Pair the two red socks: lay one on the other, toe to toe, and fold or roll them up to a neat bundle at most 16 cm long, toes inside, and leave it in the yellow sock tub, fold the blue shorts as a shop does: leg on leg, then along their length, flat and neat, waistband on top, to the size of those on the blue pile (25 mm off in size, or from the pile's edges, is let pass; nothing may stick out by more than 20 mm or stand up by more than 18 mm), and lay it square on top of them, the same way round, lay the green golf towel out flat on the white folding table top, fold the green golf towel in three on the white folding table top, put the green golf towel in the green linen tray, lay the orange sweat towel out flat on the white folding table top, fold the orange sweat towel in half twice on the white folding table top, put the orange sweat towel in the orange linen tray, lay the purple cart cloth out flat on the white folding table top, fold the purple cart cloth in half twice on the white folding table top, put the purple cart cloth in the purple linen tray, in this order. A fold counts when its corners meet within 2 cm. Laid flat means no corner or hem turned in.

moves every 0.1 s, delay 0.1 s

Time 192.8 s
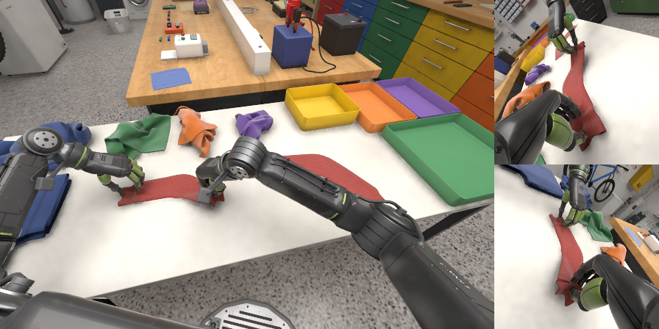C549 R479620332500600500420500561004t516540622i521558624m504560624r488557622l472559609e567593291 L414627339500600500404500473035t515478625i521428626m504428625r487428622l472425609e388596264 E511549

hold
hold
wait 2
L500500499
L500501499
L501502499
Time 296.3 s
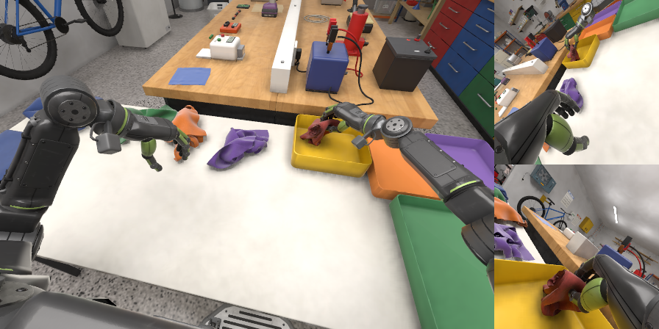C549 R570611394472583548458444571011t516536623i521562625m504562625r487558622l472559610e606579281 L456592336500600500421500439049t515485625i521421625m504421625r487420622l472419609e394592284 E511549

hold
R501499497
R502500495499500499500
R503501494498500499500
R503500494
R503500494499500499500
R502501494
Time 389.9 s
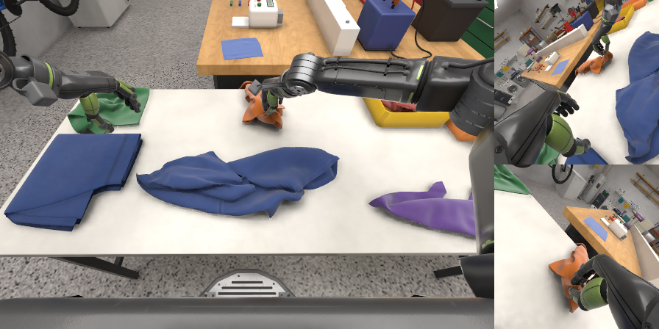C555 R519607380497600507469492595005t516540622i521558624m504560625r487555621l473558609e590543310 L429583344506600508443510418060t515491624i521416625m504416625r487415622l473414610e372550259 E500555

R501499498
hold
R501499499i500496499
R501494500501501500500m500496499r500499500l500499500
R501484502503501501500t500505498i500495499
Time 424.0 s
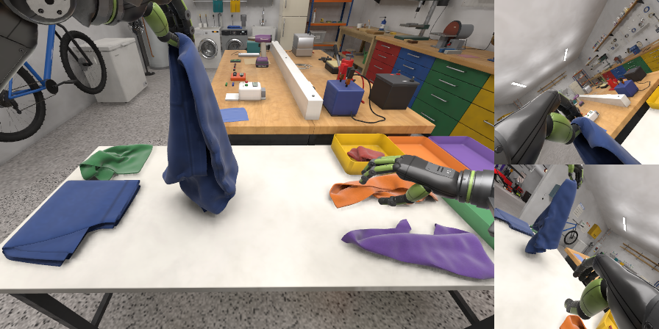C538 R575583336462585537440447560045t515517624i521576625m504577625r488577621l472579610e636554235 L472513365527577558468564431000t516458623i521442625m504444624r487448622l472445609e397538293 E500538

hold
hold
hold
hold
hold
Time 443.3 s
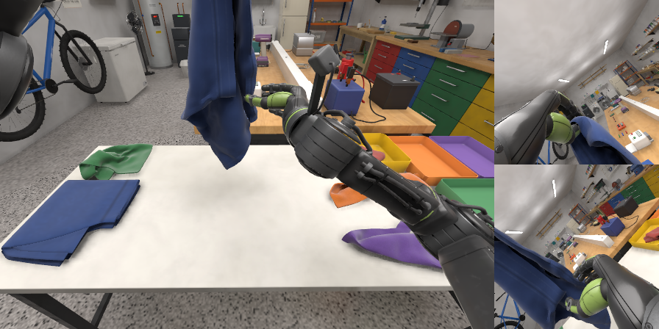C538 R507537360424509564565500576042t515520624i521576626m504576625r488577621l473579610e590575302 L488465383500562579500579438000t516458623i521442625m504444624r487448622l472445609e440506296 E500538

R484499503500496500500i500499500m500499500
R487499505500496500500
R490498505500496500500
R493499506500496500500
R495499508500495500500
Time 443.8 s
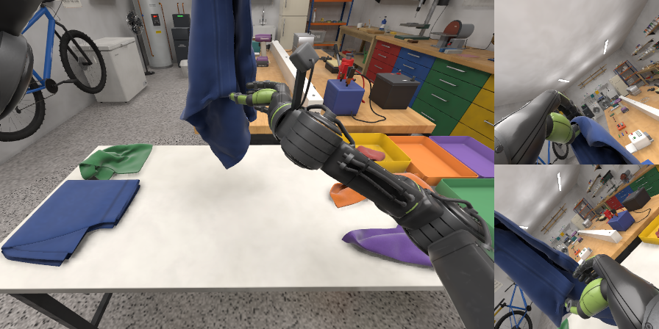C538 R500536363420509559559500581042t515518624i521575626m504575625r488576621l473578610e586575304 L487465383500562579500579438000t516458623i521442625m504444624r487448622l472445609e441506296 E500538

R497499511500494500500
R500498515500494500500
R500499518500494500500e506496499
R499499518500493500500
R499499515500493500500
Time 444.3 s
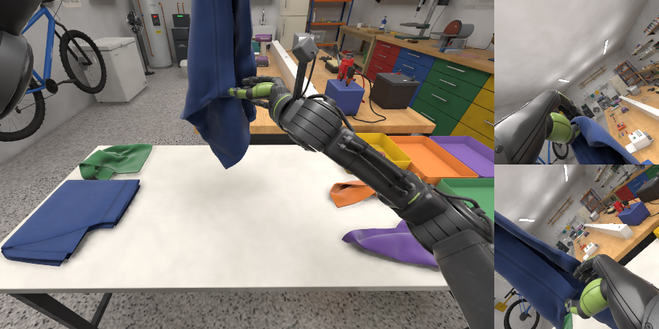C538 R498536371413509549549500587042t515518624i521575626m504575625r488576621l473578610e587573304 L487465383500562579500579438000t516458623i521442625m504444624r487448622l472445609e441506296 E500538

R499498510500493500500
R498499505501492500500
R496499501501492500500
R495499500500492500500
R493499499500492500500
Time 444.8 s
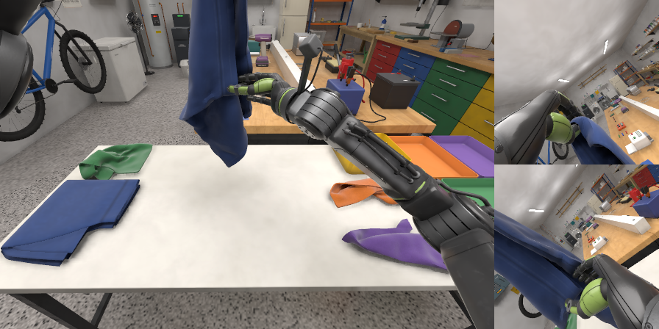C538 R497536375407509536536499593042t515518624i521575626m504575625r488576621l473578610e589572303 L488465383500562579500579438000t516458623i521442625m504444624r487448622l472445609e441506296 E500538

R491499499500492500500
R490499499500491500500
R489499498500491500500
R490499498500492500500e501489502
R491498497500493500500
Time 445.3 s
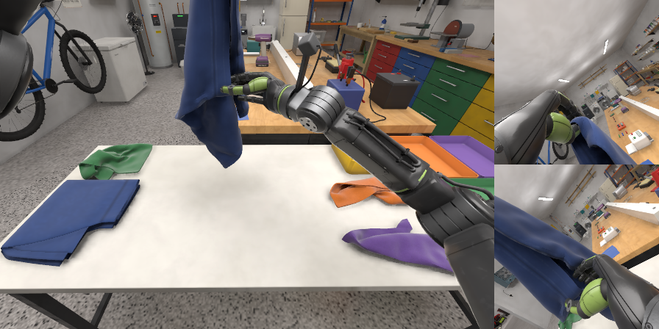C538 R492536374402509520520500598042t515518624i521575626m504575625r488576621l473578610e590569304 L487465383500562579500579438000t516458623i521442625m504444624r487448622l472445609e441506296 E500538

R494498498500495500500
R495498498
R497499498500499500500
hold
hold
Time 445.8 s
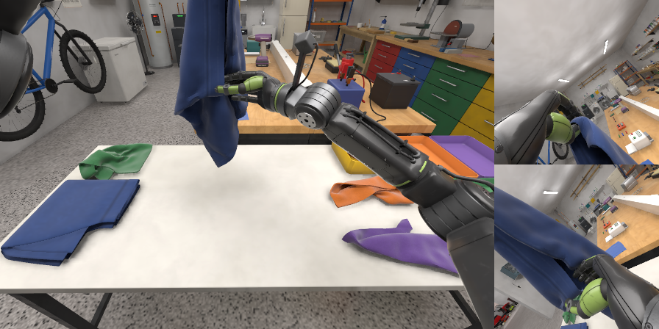C538 R489536374401509514514500599042t515518624i521575626m504575625r488576621l473578610e590566304 L487465383500562579500579438000t516458623i521442625m504444624r487448622l472445609e441506296 E500538

hold
hold
hold
R500499498
hold
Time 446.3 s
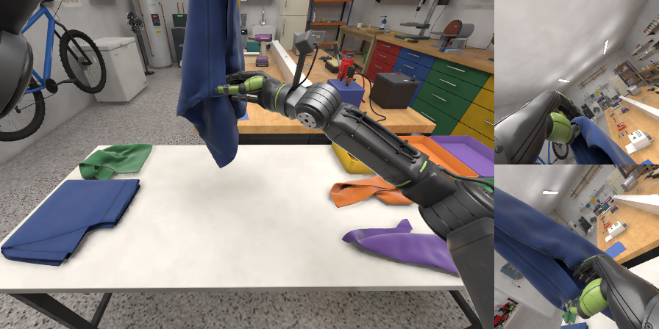C538 R489536374401509514514500599042t515518624i521575626m504575625r488576621l473578610e590566304 L488465383500562579500579438000t516458623i521442625m504444624r487448622l472445609e441506296 E500538

hold
hold
hold
hold
hold
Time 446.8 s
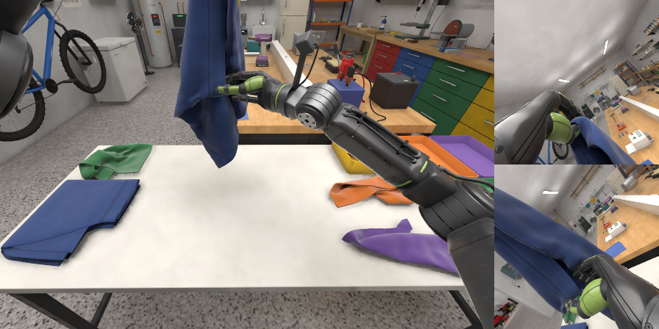C538 R489536374401509514514500599042t515518624i521575626m504575625r488576621l473578610e590566304 L488465383500562579500579438000t516458623i521442625m504444624r487448622l472445609e441506296 E500538

hold
hold
hold
hold
hold
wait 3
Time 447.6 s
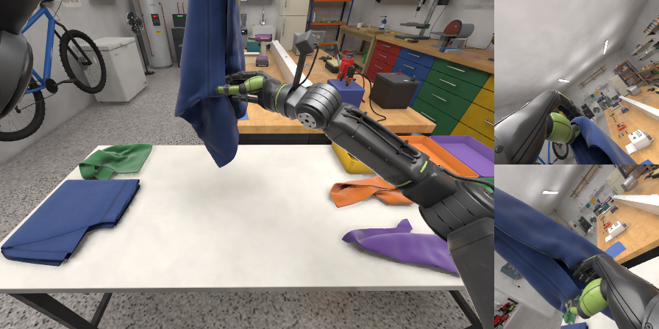C538 R489536374401509514514500599042t515518624i521575626m504575625r488576621l473578610e590566304 L488465383500562579500579438000t516458623i521442625m504444624r487448622l472445609e441506296 E500538

hold
hold
hold
hold
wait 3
R498499498500498499500
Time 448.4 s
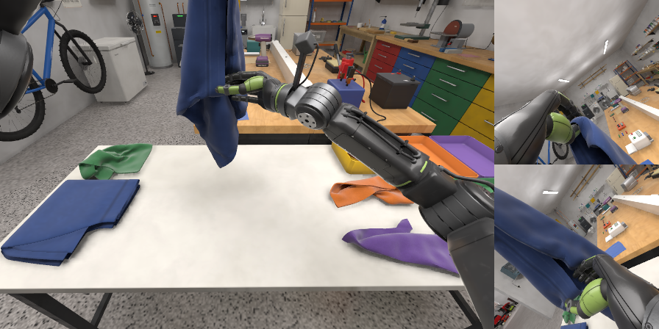C538 R489536374401509514514500599042t515518624i521575626m504575625r488576621l473578610e590566304 L488465383500562579500579438000t516458623i521442625m504444624r487448622l472445609e441506296 E500538

R497499497500497499500
R497498497500496500500
R496498496500495500500
R495498496500494500500
R495499496500494500500
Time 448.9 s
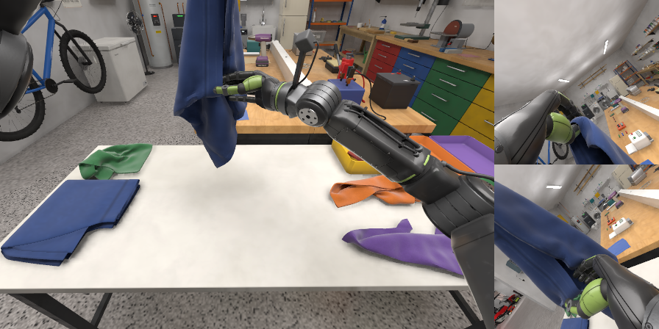C538 R487536373401509507507500600042t515518624i521575626m504575625r488576621l473578610e590563305 L488465383500562579500579438000t516458623i521442625m504444624r487448622l472445609e441506296 E500538

R495498496501494500500
R495499496500494500500
R494498495500494500500
R495498496500495500500e498495501
R497498497500497500500e499495501
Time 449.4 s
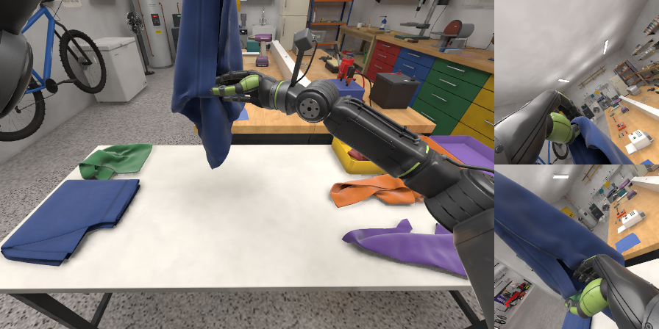C538 R485536371401509495495500600042t515518624i521575626m504575625r488576621l473578610e590560305 L488465383500562579500579438000t516458623i521442625m504444624r487448622l472445609e441506296 E500538

R498499498500498500500
R499500498
hold
hold
hold
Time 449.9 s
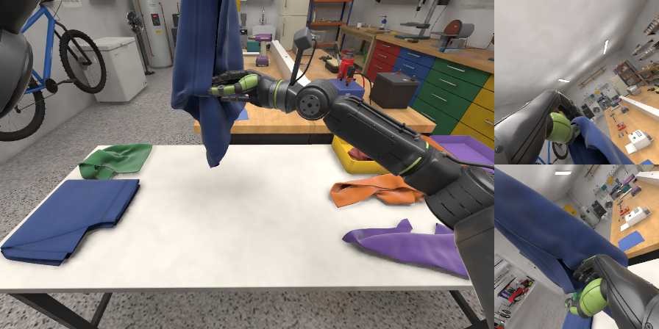C538 R484536370401509493493500600042t515518624i521575626m504575625r488576621l473578610e590559305 L488464382500562579500579438000t516458623i521442625m504444624r487448622l472445609e441506296 E500538

hold
hold
hold
hold
hold
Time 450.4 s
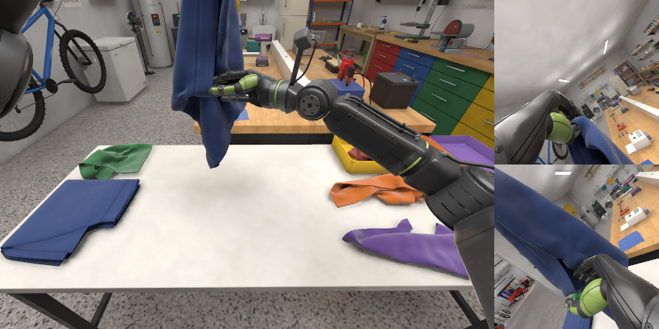C538 R484536370401509493493500600042t515518624i521575626m504575625r488576621l473578610e590559305 L488464383500562579500579438000t516458623i521442625m504444624r487448622l472445609e441506296 E500538

hold
hold
hold
hold
R498498497t500501500i500499500m500499500r500498500l500499500
R498498495t500501500i500498500m501500500r500495500l500496500
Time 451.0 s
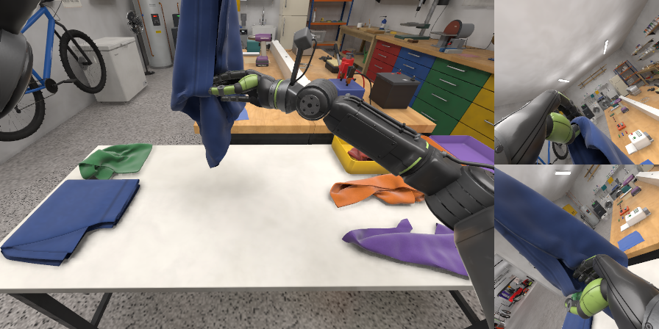C538 R484536370401509493493500600042t515518624i521575626m504575625r488576621l473578610e590559305 L487464383500562579500579438000t516458623i521442625m504444624r487448622l472445609e441506296 E500538

R497498494t500505499i500496499m500499499r500493500l500493500
R497498493t500504500i500496500m500496500r500496500l500497500
R496498492i500497500m500499500r500496500l500496500
R496498493t500502500i500497500m500497500r500499500l500499500
R496498493m500499500r500496500l500495500
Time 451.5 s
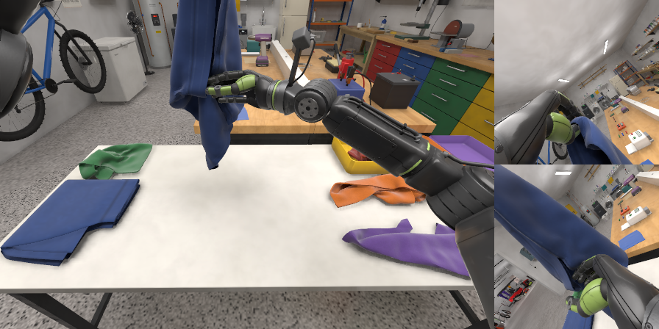C538 R483535368401509493493500600034t515522624i521571626m504573625r488569621l472572610e590559305 L487464383500562579500579438000t516458623i521442625m504444624r487448622l472445609e441506296 E500538

R496498493t500506499i500496499m500498500
R497498495t500501500i500499500m500501500r500497500
R498498496500500501500t500504500i500497500m500499500r500498500l500498500
Rt500499500i500501500
Rt500504500i500498500m500498500r500499500
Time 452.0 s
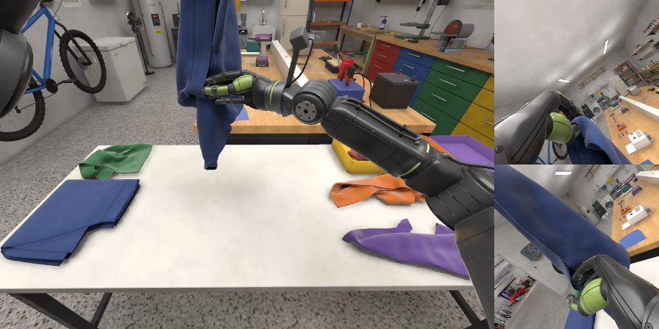C538 R482535366401508493493500600028t515526624i521567625m504571625r488566621l472568610e590559305 L487464383500562579500579438000t516458623i521442625m504444624r487448622l472445609e441506296 E500538

Rt500500501i500499500m500501500r500499500l500499500
Rt500504500i500497500m500499500
Rt500498500i500502500m500498500r500504500l500504500
hold
hold
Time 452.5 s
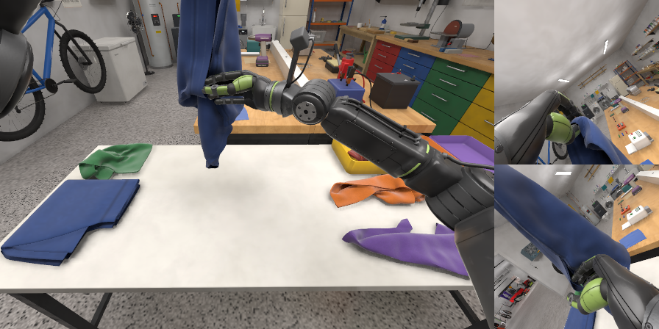C538 R482535366401508493493500600025t515528624i521566625m504569625r488566621l472569610e590559305 L488464383500562579500579438000t516458623i521442625m504444624r487448622l472445609e441506296 E500538

hold
hold
hold
hold
hold
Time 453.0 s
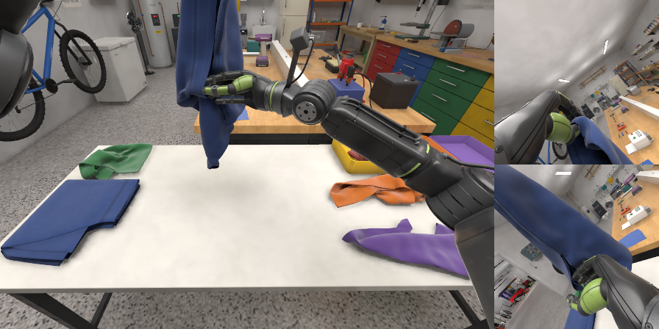C538 R482535366401508493493500600028t515526624i521568625m504568625r488569621l472571610e590559305 L488464383500562579500579438000t516458623i521442625m504444624r487448622l472445609e441506296 E500538

hold
hold
hold
hold
hold
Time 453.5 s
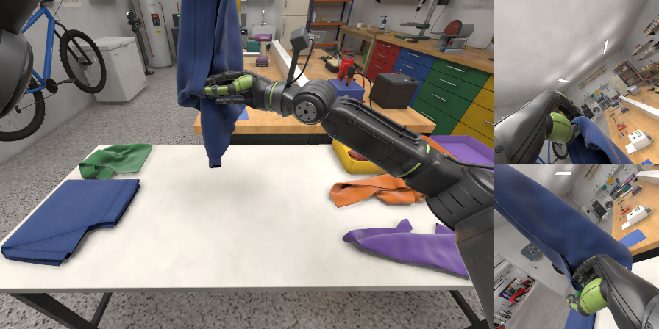C538 R482535366401508493493500600028t515526624i521568625m504568625r488569621l472571610e590559305 L488464383500562579500579438000t516458623i521442625m504444624r487448622l472445609e441506296 E500538

hold
hold
hold
hold
hold
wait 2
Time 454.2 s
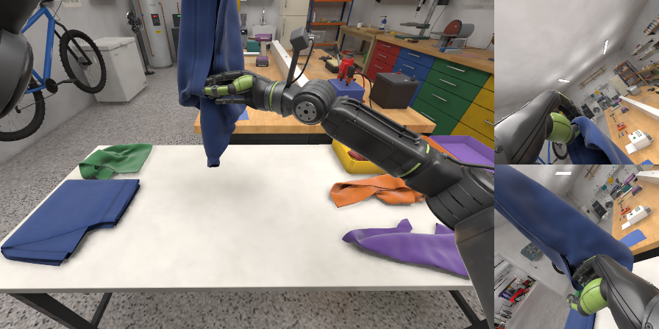C538 R482535366401508493493500600028t515526624i521568625m504568625r488569621l472571610e590559305 L488464383500562579500579438000t516458623i521442625m504444624r487448622l472445609e441506296 E500538

hold
hold
hold
hold
hold
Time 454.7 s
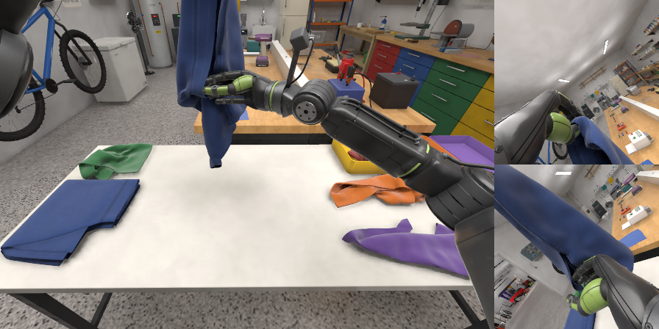C538 R482535366401508493493500600028t515526624i521568625m504568625r488569621l472571610e590559305 L488464383500562579500579438000t516458623i521442625m504444624r487448622l472445609e441506296 E500538

hold
hold
hold
hold
hold
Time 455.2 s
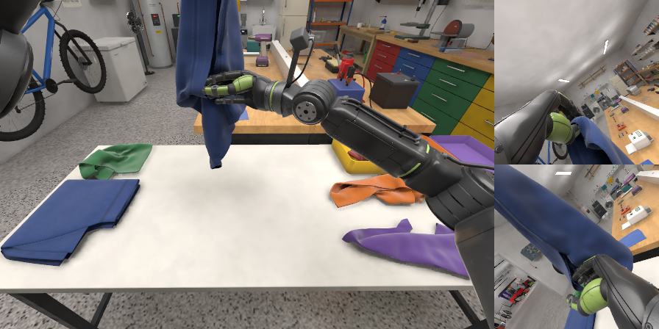C538 R482535366401508493493500600028t515526624i521568625m504568625r488569621l472571610e590559305 L488464383500562579500579438000t516458623i521442625m504444624r487448622l472445609e441506296 E500538

R500501497t500499500i500501500m500501500r500501500l500501500
R502504496t500497500i500502500m500503500r500502500l500502500
R503506495500500501500r500502500
R504508494t500496500i500503500m500503500r500503500l500503500
R504510494501500502500
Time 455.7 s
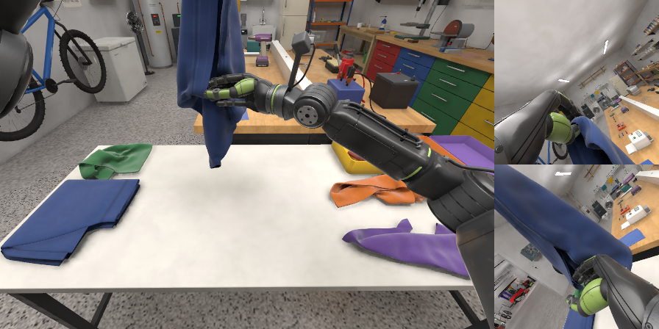C538 R483536365401508493493500600032t515524624i521570625m504571625r488570621l472572610e591561305 L488464383500562579500579438000t516458623i521442625m504444624r487448622l472445609e441506296 E500538

R505510494t500497500i500503500m500503500r500503500l500503500
R505511493500500502500
R504510492t500497500i500503500m500503500r500503500l500503500
R504510492500500502500
R505510492t500497500i500503500m500502500r500503500l500503500
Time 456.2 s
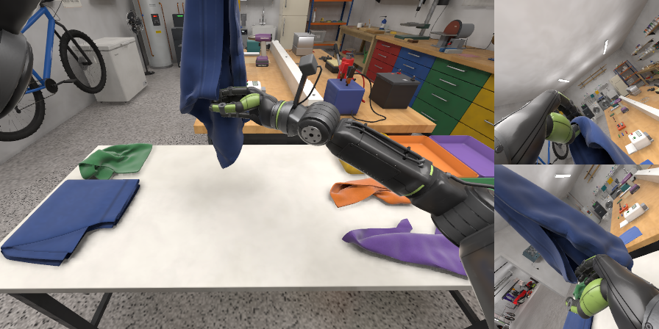C538 R485542362400505493493500600039t515520624i521574625m504574625r487574622l472576610e595567302 L488464383500562579500579438000t516458623i521442625m504444624r487448622l472445609e441506296 E500538

R505510492500500502500
R504509492t500498500m500502500r500502500
R504509493500500501500e506505495
R503507494500500501500i500501500l500501500
R502505495500500501500
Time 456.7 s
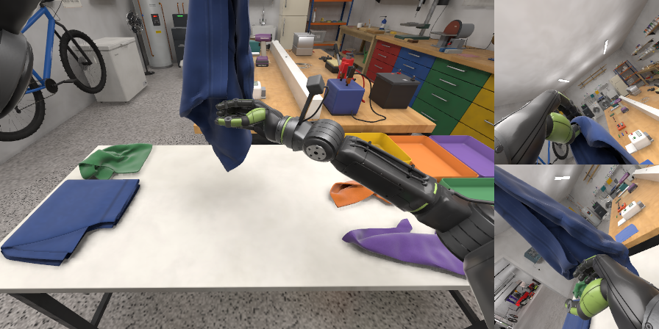C538 R488548359400502493493499600045t515517624i521577625m504577625r487577621l472579610e598573298 L487464383500562579500579438000t516458623i521442625m504444624r487448622l472445609e441506296 E500538

R502503496
hold
hold
hold
hold
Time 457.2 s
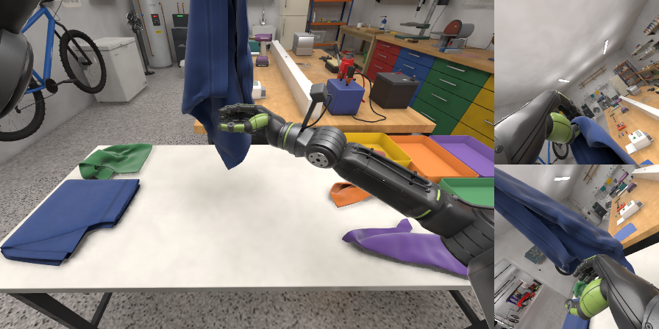C538 R489550358400501493493500600046t515517624i521577625m504577625r487578621l472580610e599574297 L488464383500562579500579438000t516458623i521442625m504444624r487448622l472445609e441506296 E500538

hold
hold
hold
hold
hold
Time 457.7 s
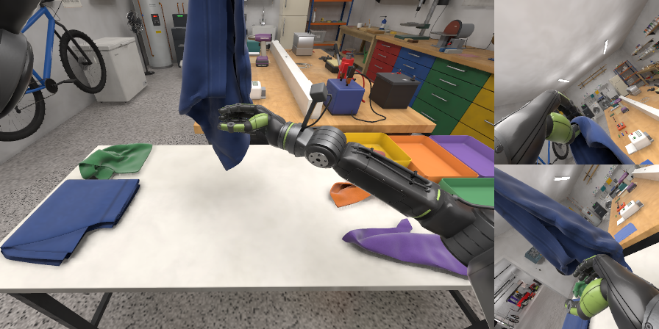C538 R489550358400501493493500600046t515517624i521577625m504577625r487578621l472580610e599574297 L488464383500562579500579438000t516458623i521442625m504444624r487448622l472445609e441506296 E500538

hold
R498499501
R497499503t500499500r500501500
R496498505500499500500
R496498507m500501500l500501500
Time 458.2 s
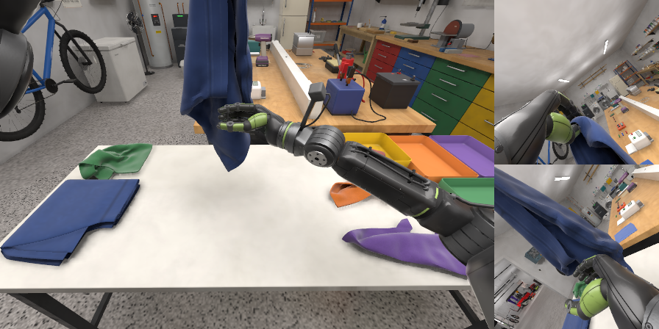C538 R489550359400501493493499600046t515517624i521577625m504577625r487578621l472580610e599574298 L488464383500562579500579438000t516458623i521442625m504444624r487448622l472445609e441506296 E500538

R496498508
R495499509500499500500i500501500
R495499509
R496498509t500499500m500501500r500501500l500501499
R495499509499500500500
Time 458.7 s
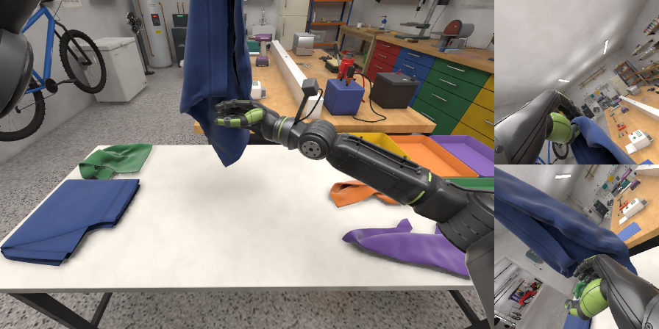C538 R487550364400500491491500600047t515516624i521578625m504578625r487578621l472580610e596568301 L488464383500562579500579438000t516458623i521442625m504444624r487448622l472445609e441506296 E500538

R495498510500499500500i500501500
R495498510l500501500
R495498509500500500500
R495499507
R496499506500499500500t501499500r500501500
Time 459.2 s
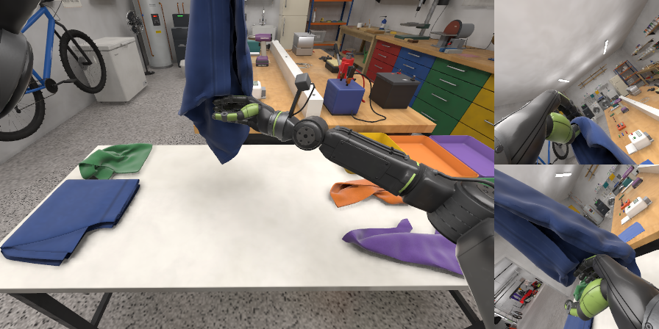C538 R484549370400500490490500600049t514515624i521579625m504579625r487579621l472582609e592565303 L488464383500562579500579438000t516458623i521442625m504444624r487448622l472445609e441506296 E500538

R497499504500499500500
R498499502
R499498500
R500498499
hold
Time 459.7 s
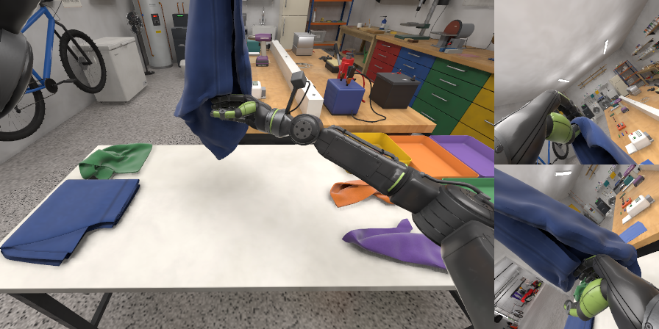C538 R483549373401500489489500599049t515515624i521579625m504579625r487580621l472582609e589569304 L488464383500562579500579438000t516458623i521442625m504444624r487448622l472445609e441506296 E500538

hold
hold
hold
hold
hold
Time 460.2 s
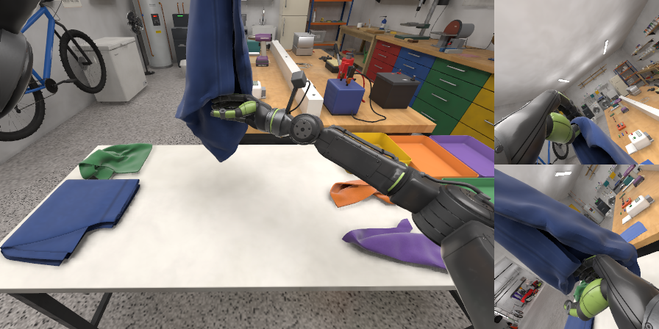C538 R483549373401500489489500599049t515515624i521579625m504579625r487580621l472582609e589569305 L487464383500562579500579438000t516458623i521442625m504444624r487448622l472445609e441506296 E500538

hold
hold
hold
hold
hold
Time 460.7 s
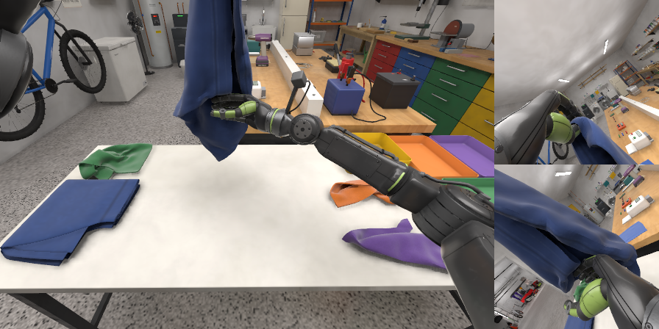C538 R483549373401500489489500599049t515515624i521579625m504579625r487580621l472582609e589569305 L487464383500562579500579438000t516458623i521442625m504444624r487448622l472445609e441506296 E500538

hold
hold
hold
hold
hold
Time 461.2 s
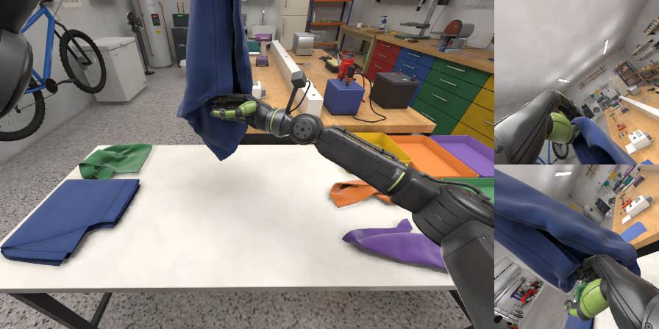C538 R483549373401500489489500599049t515515624i521579625m504579625r487580621l472582609e589569305 L488464383500562579500579438000t516458623i521442625m504444624r487448622l472445609e441506296 E500538

hold
hold
hold
hold
hold
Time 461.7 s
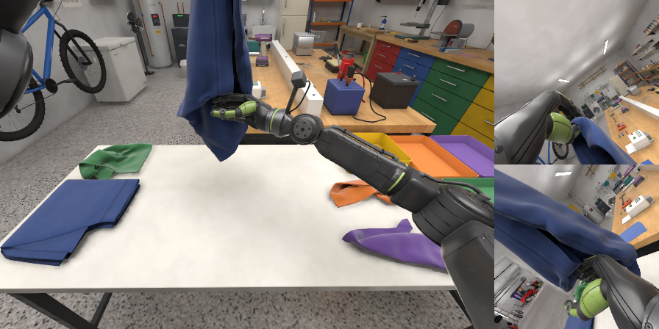C538 R483549373401500489489500599049t515515624i521579625m504579625r487580621l472582609e589569305 L488464383500562579500579438000t516458623i521442625m504444624r487448622l472445609e441506296 E500538

hold
hold
hold
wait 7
R501498500
R502496502
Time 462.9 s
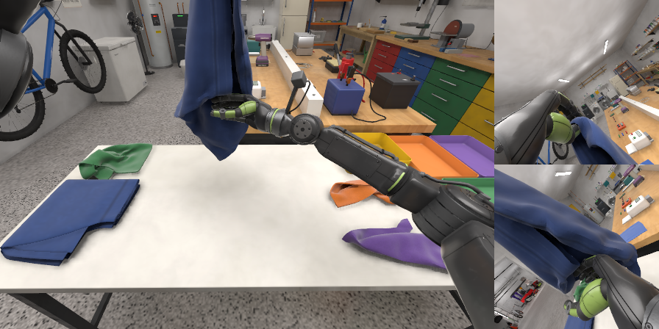C538 R483549373401500489489500599049t515515624i521579625m504579625r487580621l472582609e589569305 L488464383500562579500579438000t516458623i521442625m504444624r487448622l472445609e441506296 E500538

R503495504
R503494504
R503492505
R503491504
R503490503
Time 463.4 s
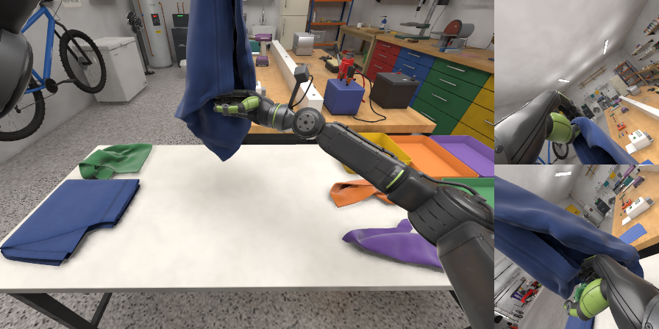C538 R485547376401500489489500599049t515515624i521579625m504579625r487580621l472582609e587569305 L488464383500562579500579438000t516458623i521442625m504444624r487448622l472445609e441506296 E500538

R503490501
R502489500
R502489500
R502488500
R501487500
